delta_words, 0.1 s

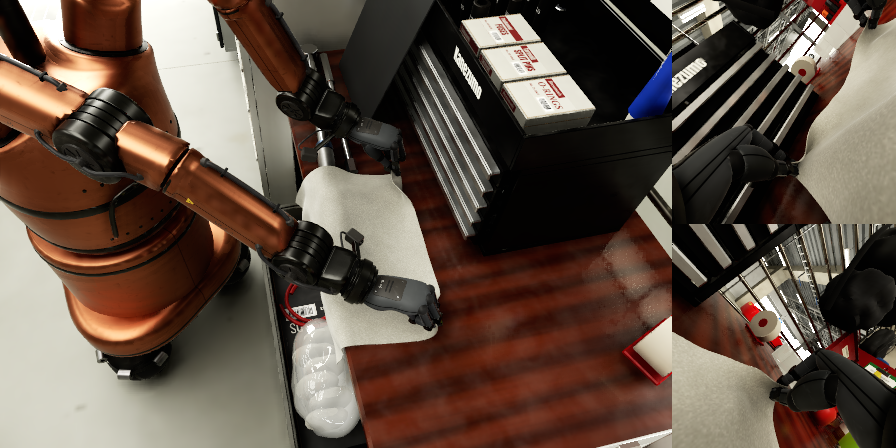R 149 669 325, 55 81 -21, 75 -59 -28, 0, tips 11 36 104, 15 44 106, 5 38 53, -8 36 47. L 113 671 624, 42 90 -10, -86 43 26, 0, tips 11 -36 105, 14 -43 106, 5 -38 53, -8 -36 47. Camera 1417, 1 80 60, 100 -1 0

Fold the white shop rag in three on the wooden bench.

R right 2 up 10 near 1 tipright 1t503515495i502483493m500500500r500499501 L up 8 near 2 ccw 1 tipleft 1 open 1t503483494i502516493m500500500r500500500
